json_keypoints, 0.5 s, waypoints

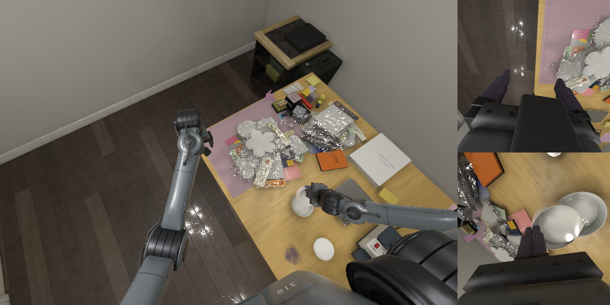R 212 -447 129, 39 -20 -90, -79 42 -44, 5. L 543 -33 307, 0 0 -100, 0 -100 0, 94. Base. Camera 213 -23 994, 35 -16 -92, -40 -91 0
{"right": {"points": [165.3, -422.9, 236.7, 222.1, -452.1, 134.3, 202.2, -441.6, 123.3]}, "left": {"points": [543.4, -33.4, 427.0, 543.5, -90.4, 307.0, 543.5, 23.6, 307.0]}, "base": [0.0, 0.0, 0.000]}

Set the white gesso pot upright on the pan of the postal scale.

{"right": {"points": [179.0, -430.3, 233.9, 223.9, -452.8, 124.4, 207.3, -443.9, 117.6]}, "left": {"points": [543.4, -33.5, 427.0, 543.5, -90.5, 307.1, 543.5, 23.5, 307.0]}}
